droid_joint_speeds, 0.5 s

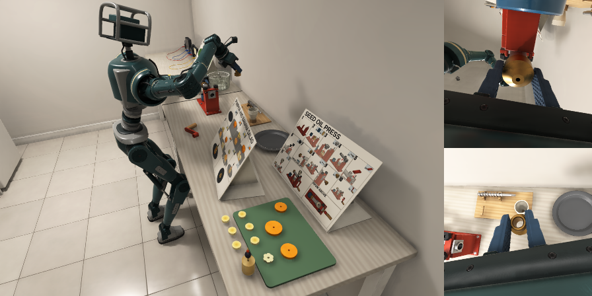R joints 141 72 -112 115 -91 75 39, 483 -324 351, 67 5 -74, 8 -100 0, 22. L joints 43 34 -38 66 138 -88 84, 496 129 130, -20 -98 0, 97 -20 12, 44. Torso joints 396. Base. Camera -249 -1486 785, 39 74 -55, 87 -50 -5

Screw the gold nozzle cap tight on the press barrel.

[0.00, 0.00, 0.00, 0.00, 0.00, 0.00, 0.00, 0.87, -0.08, -0.10, 0.24, 0.01, -0.19, -0.09, -1.25, 0.66, 0.000, 0.000, 0.000, 0.000]
